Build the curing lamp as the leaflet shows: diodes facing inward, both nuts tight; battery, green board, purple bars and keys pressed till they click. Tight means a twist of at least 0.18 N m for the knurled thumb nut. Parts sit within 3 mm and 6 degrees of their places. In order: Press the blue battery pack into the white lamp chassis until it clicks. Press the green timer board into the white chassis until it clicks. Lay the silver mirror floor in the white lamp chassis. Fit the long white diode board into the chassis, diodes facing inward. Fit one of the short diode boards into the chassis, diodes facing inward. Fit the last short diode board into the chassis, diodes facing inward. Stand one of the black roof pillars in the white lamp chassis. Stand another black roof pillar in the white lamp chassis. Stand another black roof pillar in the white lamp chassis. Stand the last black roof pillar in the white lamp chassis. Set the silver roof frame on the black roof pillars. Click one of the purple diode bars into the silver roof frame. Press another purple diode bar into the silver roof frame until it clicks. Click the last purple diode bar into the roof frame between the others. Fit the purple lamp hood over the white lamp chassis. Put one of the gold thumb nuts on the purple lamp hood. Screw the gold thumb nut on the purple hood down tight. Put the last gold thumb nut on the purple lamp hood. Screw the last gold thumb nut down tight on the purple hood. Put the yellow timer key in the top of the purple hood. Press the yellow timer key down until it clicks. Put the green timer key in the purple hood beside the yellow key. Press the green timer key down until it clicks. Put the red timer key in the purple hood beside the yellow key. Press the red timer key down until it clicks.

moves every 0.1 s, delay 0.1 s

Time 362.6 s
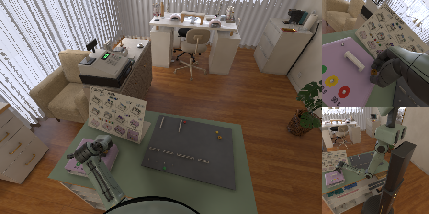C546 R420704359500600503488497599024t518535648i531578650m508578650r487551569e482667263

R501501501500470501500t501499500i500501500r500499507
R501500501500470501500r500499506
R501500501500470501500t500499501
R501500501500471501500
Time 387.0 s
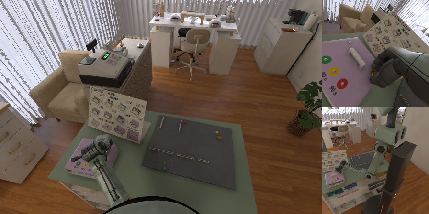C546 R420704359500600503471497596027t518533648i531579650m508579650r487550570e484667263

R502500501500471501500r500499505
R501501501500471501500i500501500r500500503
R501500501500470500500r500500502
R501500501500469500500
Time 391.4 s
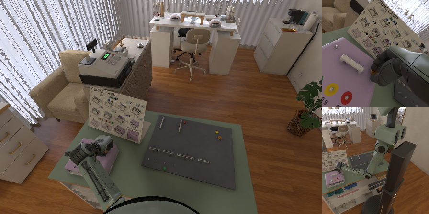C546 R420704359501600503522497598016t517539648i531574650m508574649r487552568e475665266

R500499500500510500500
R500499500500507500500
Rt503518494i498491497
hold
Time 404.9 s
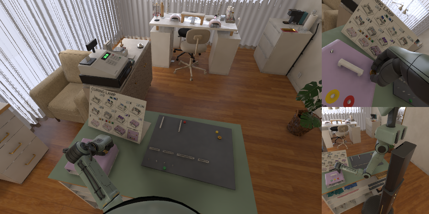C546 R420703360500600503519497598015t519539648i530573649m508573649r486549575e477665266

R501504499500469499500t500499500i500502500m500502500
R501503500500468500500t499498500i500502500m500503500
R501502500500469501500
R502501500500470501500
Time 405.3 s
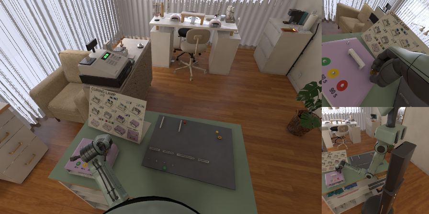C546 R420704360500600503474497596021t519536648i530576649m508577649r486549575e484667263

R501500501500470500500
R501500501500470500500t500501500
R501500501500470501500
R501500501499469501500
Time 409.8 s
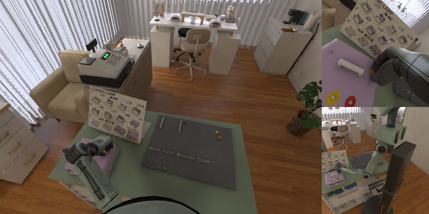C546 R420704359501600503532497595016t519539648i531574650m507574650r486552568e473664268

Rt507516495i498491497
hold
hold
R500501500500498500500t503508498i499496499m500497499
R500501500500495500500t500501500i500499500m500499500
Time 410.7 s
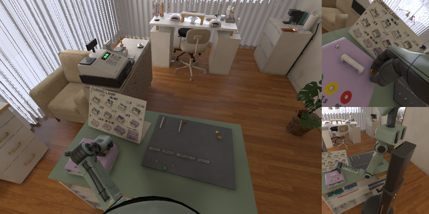C546 R420704359501600503503497600020t519537649i531576650m507576650r486552568e479666264

R501500500500469500500t500496500i500504500m500504500
R501500501500469501500
R501500501500470501500m500502500
R501500500500470501500r500500501
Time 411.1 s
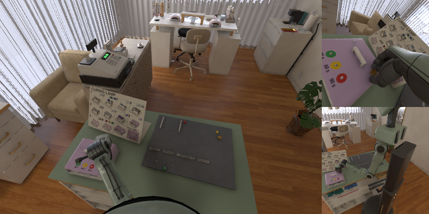C546 R420704360499600503458497591027t519534649i531580650m507580650r486552568e485667263

R501500500500470501500m500499500r500499501
R501500501500470500500i500499500r500499503
R501500501500470500500r500498504
R501500501499469501500r500499506
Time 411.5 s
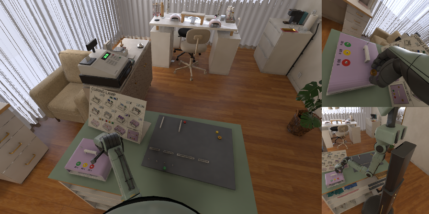C546 R421704360498600503422497562027t519533649i531579650m507579650r486551570e486666268

R501500502499467501500m501500500r500499506
R501500502500470500500r500499506
R500499501500483500500r500498505
R500499500499495500500
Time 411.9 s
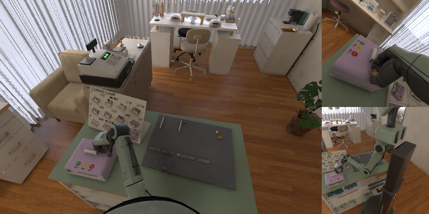C546 R421704360497600502404497527027t519533649i531579650m508579650r486549578e484663277

hold
R500500499
hold
Rt500501500i500498500m500499500
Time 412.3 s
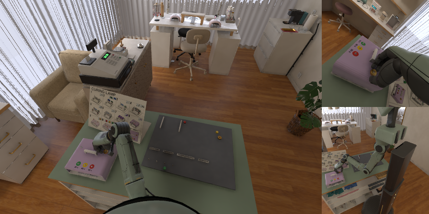C546 R421704360497600501404497527027t519533649i531579650m508579650r486548579e484663278

R500500500500501500500t500504500i500495500m500495500
R500500499500503500500t500505500i500494500
R500500499500510500500m500495500
R500500499500518500500t500501500i499497499m500498499
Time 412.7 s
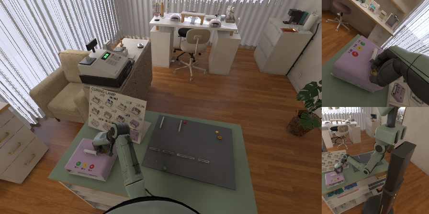C546 R421704360497600501406497534020t519536649i531575651m508575651r486548579e485663276

R500500499500525500500t502511497i498493498m500493497r500500498
R500500499500530500500t503521493i498489496m499489495r500500496
R500500499501531500500t503522492i498488496
R500500500501531500500t504521493m499487495r500500496
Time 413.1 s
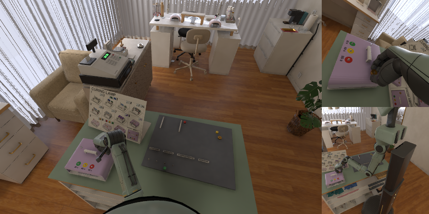C546 R421704359498600502428497569016t516539648i531572650m508575650r486548576e486666267

R500499500501531500500t506515496i498492498m500489496r500500497
R500499500500531500500t508516496r500500497
R500499500500531500500t510518495i498491497m499488495r500501497
R500500500500531499500t511518495r500501497
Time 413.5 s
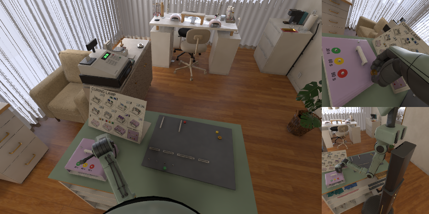C546 R421704359498600503467497594016t513539648i531573650m509574650r486548572e484667262

R499500499500531499500t511516496i498491497m499491496r500501497
R498499499500523500500t512513497m500495498r500501497
Ri497492498
R500500500500502499500t511512497r500501498
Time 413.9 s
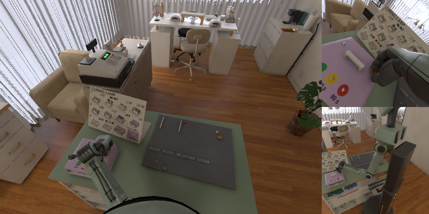C546 R420704359499600503498497600016t515539648i532573650m508574650r486550569e481666264

Ri498493498r500502499
Rt511511497
Rm500494498
R500500499500501500500t510510498
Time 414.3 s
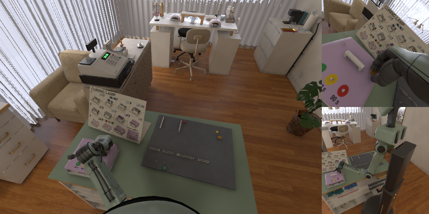C546 R420704359500600503498497600017t518538648i532573650m508574650r486552568e480666264

R500500499500505500500
R500500500500510500500t503512497i498492497m500493497
R500500500500512500500
R500500499500511500500t502512497i498493498
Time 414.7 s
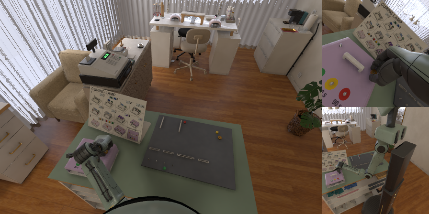C546 R420704360500600503510497599016t521538649i532572650m508574650r486552568e478665265

R501500499500507500500
hold
hold
Rt502508498i498496499m500494498
Rt501502500i500499500m500499500
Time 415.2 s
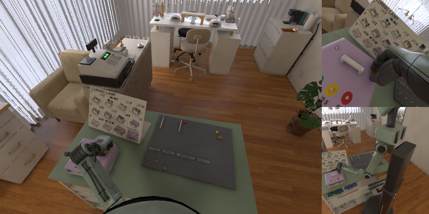C546 R420704359500600503516497599019t520537649i532574651m508576651r486552568e477665265

Rt500499500i500501500m500501500
hold
Rt500499500m500501500
Rt500499500i500500499m500501500
Rt500496500i500503500m500504500
R500500500t500491500i499509499m500506499r500498504
Rt499490500i499509499m500504499r500499506
Rt499492500i499505500r500499506
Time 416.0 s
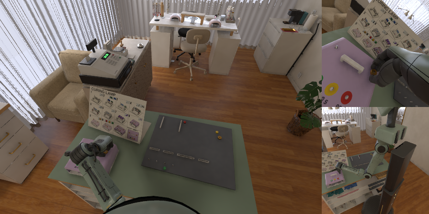C546 R420704359500600503516497599030t520532649i531580650m508581650r486551569e477665265

Rt499495500i499500500r500499507
Ri500498500
Rr500498505
Rt499500500
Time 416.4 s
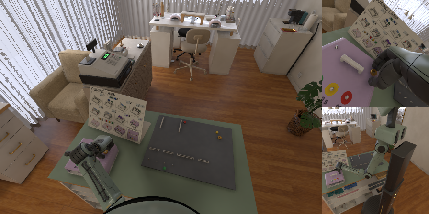C546 R420704359500600503516497599037t519526648i531582650m508582650r486549577e477665265

Rt500501500
R500499500
R500498500t500502500
R500495500t500503500
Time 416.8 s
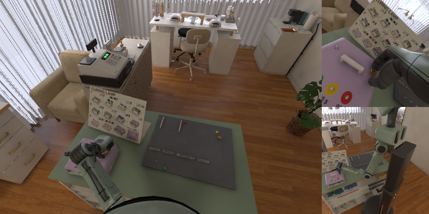C546 R420703359500600503516497599036t519527648i531582650m508582650r486548579e477665265

R500491500t500503500
R500487500
R500485500
R500488500
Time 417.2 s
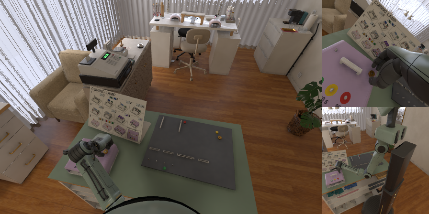C546 R420698359500600504516496599033t519530648i531582650m508582650r486548579e476665266

R500493500
R500497500
hold
hold
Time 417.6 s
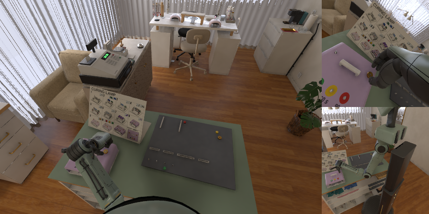C546 R420696359500600503516497599033t519530648i531582650m508582650r486548579e476665267

hold
R500499500
Re498504502
Re497509503
Re497512504
Re496513504
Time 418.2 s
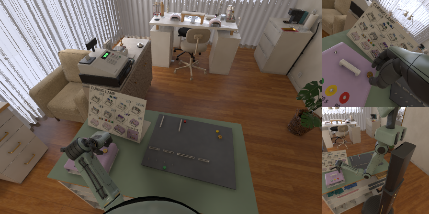C546 R420693359500600503516497599033t519530648i531582650m508582650r486548579e475664267

Re496514505
Re495515506
Re494516506
Re494517507
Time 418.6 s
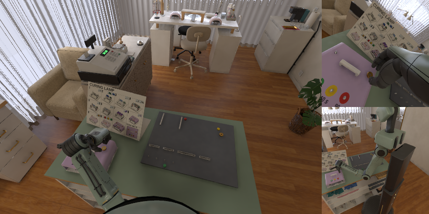C546 R420685359500600503516497599033t519530648i531582650m508582650r486548579e473663269

Re493517507
Re493516507
Re493515507
Re494514507
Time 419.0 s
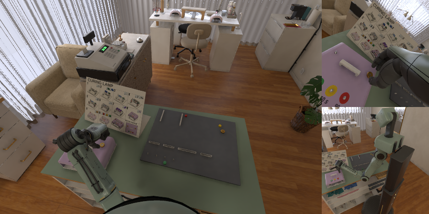C546 R420676359500600504516496599033t519530648i531582650m508582650r486548579e471662272

Re494511506
R500501500e496509505
Re497507504
hold
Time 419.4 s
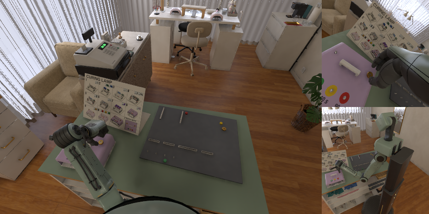C546 R420670359500600503516497599033t519530648i531582650m508582650r486548579e469661274

hold
hold
hold
R506501501t500498500i500502500m500502500
R513502503t500495500i500505500m500505500
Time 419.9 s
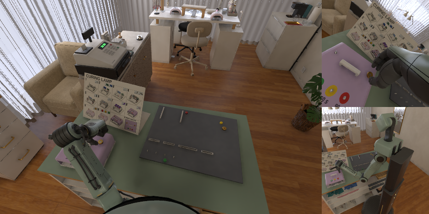C546 R420670359500600503516497599033t519530648i531582650m508582650r486548579e469661274

R522503505500499500500t500492500i500509500m500509500
R530504506t500493500
R540505508500499500500t500495500
R548505509500498500500
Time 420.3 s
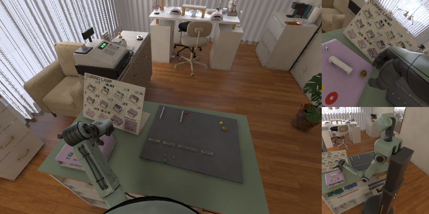C546 R431671362500600503515497599049t519523648i531590650m508590650r486548579e476663272

R554506510500498500500
R558506512500498500500
R559506512
R560506512500498499500
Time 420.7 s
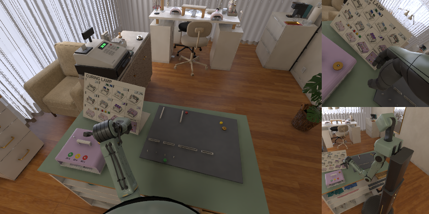C546 R456674367500600503512497599051t519521649i531591650m508591650r486548579e487666269

R559505512500498499500
R559505512500498499500
R559505512
R560505512501499500500
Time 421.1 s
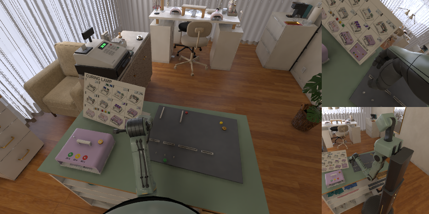C546 R482676372500600502508498600051t519521649i531591650m508591650r486548579e495666269

R559504512501498500500
R559503512500498499500
R559503512500498499500
R560504512
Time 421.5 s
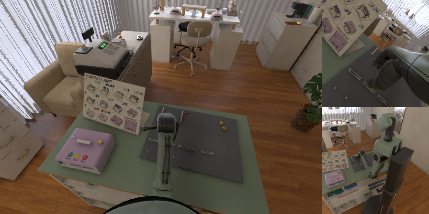C546 R508678378500600503505497600051t519521649i531591650m508591650r486548579e503665273

R560503512501499499500
R559503511501498499500
R559502511500498500500
R559502512500498500500
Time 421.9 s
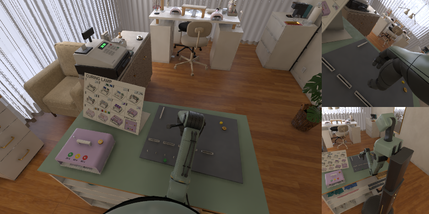C546 R535680383500600503502497600051t519521649i531591650m508591650r486548579e514661281

R560502512
R560502512501499499500
R560501512501498499500
R559502512500498499500
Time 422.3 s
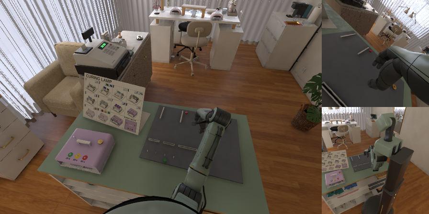C546 R561681389499600503499497600051t519521649i531591650m508591650r486548579e527654289

R557503511500498499500
R554505511
R547506510501499499500
R540507508
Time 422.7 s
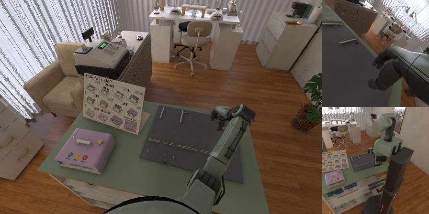C546 R586683393499600502496498600051t519521649i531591650m508591650r486548579e542642297

R531509506501499499500
R523511505
R511512504
R503511502500500499500
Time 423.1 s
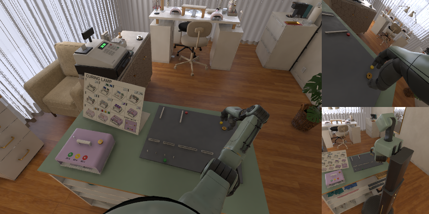C546 R599687396499600503494497600051t519521649i531591650m508591650r486548579e549635300

hold
R499501500
hold
hold
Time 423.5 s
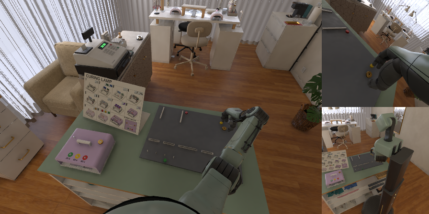C546 R600689396500600503494497600051t519521649i531591650m508591650r486548579e549635300

R498509501t500503500i500499500m500498500
R498517502t500507500i500495500m500495500
R498518502500499500500t500510500i500492500m500492500
R499515501t500511500i500490500m500490500
